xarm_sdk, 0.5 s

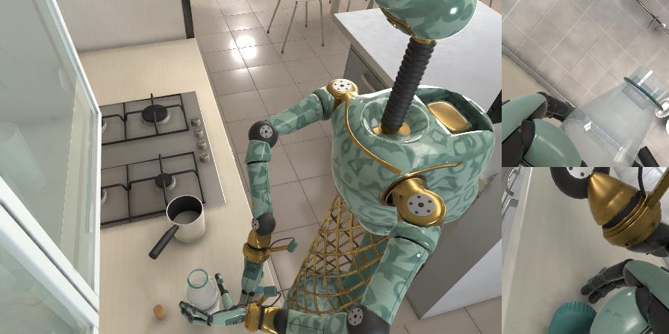R 393 130 18, 0 0 -100, 61 79 0, 58, tips 13 4 105, 17 75 105, 4 75 105. L 514 131 108, 46 -89 0, -89 -46 0, 81, tips 13 10 103, 18 -89 104, 3 -90 105. Camera 491 481 910, -17 -64 -75, -97 26 0
right.set_servo_cartesian([392.8, 130.5, 18.3, 180.0, -0.1, 142.1])
right.set_gripper_position(612)
right.move_thumb(12.6, 4.2, 104.6)
right.move_index(17.5, 74.6, 105.1)
right.move_middle(3.6, 75.1, 105.3)
left.set_servo_cartesian([513.8, 131.2, 108.3, -118.9, -89.9, -123.5])
left.set_gripper_position(850)
left.move_thumb(12.7, 10.3, 103.3)
left.move_index(17.8, -89.0, 104.3)
left.move_middle(3.4, -89.5, 105.2)

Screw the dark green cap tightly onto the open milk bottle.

right.set_servo_cartesian([394.3, 131.7, 14.8, 179.9, -0.1, 142.1])
right.set_gripper_position(639)
right.move_thumb(12.6, 2.8, 104.4)
right.move_index(17.4, 75.6, 104.9)
right.move_middle(3.6, 75.0, 105.3)
left.set_servo_cartesian([517.0, 128.1, 107.1, -167.4, -89.8, -74.9])
left.move_thumb(12.7, 10.2, 103.3)
left.move_middle(3.4, -89.4, 105.3)
